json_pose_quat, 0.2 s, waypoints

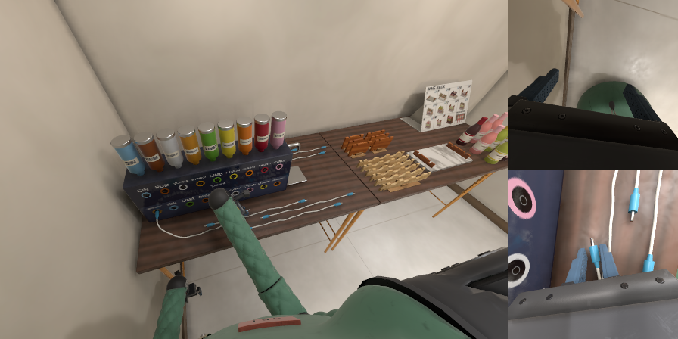R 621 -115 817, 17 -48 -86, -94 -33 0, 23. L 440 243 429, 0 0 -100, 0 -100 0, 110. Base. Camera 134 -20 1617, 66 -19 -72, -28 -96 0
{"right": {"position": [0.621, -0.115, 0.817], "rotation": [0.152, 0.788, -0.557, 0.213], "gripper": 0.023}, "left": {"position": [0.440, 0.243, 0.429], "rotation": [0.000, 1.000, 0.000, -0.001], "gripper": 0.110}, "base": [0.000, 0.000, 0.000]}

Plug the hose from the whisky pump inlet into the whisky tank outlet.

{"right": {"position": [0.620, -0.115, 0.816], "rotation": [0.148, 0.793, -0.552, 0.213], "gripper": 0.000}, "left": {"position": [0.440, 0.243, 0.428]}}
